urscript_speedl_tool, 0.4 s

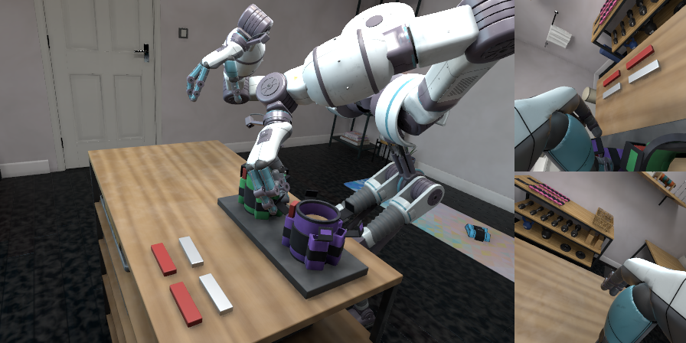R -110 204 1059, 0 100 0, -94 0 -33, 119, tips 21 -13 152, 30 130 154, 6 130 155. L 80 345 661, 41 88 -23, 49 0 87, 23, tips 22 -29 153, 22 -88 154, 9 -55 85. Camera 463, 4 39 92, 100 -10 0

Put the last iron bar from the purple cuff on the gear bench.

speedl(in_tool([0.000, 0.000, 0.000, 0.00, 0.00, 0.00]), a=5) # right
rq_move(0) # right
set_thumb([0.000, 0.000, 0.000]) # right
set_index([0.000, 0.000, 0.000]) # right
set_middle([0.000, 0.000, 0.000]) # right
speedl(in_tool([-0.011, 0.000, 0.003, 0.00, 0.00, 0.00]), a=5) # left
rq_move(206) # left
set_thumb([0.000, 0.000, 0.000]) # left
set_index([0.000, 0.000, 0.000]) # left
set_middle([0.000, 0.001, 0.011]) # left
